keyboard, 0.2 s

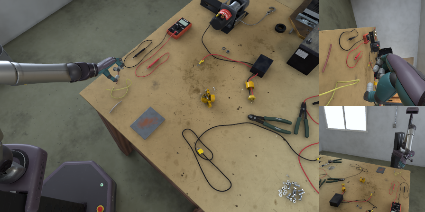R -186 918 616, 68 73 -11, 40 -24 89, 19, tips 17 23 107, 17 71 107, 6 44 74, -10 41 66, -21 39 59. Camera 1036, -1 90 44, 100 1 0

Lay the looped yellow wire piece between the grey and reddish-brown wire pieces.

> a11 r27 w1
